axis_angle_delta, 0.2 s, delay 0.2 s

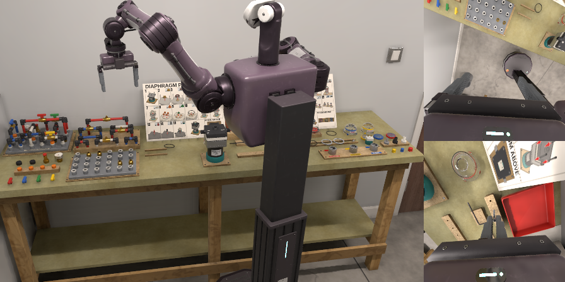R 583 -166 113, 0 0 -100, 86 -50 0, 7. L 314 466 496, 0 0 -100, 0 -100 0, 110. Base. Camera -1135 756 1064, 80 -36 -49, -41 -91 0

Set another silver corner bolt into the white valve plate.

right position: -1.5 1.5 8.5; rotation: 0.00 -0.03 1.00 6.8; gripper: 0.0
left position: -0.1 0.0 0.0
base: 0.0 0.0 0.0
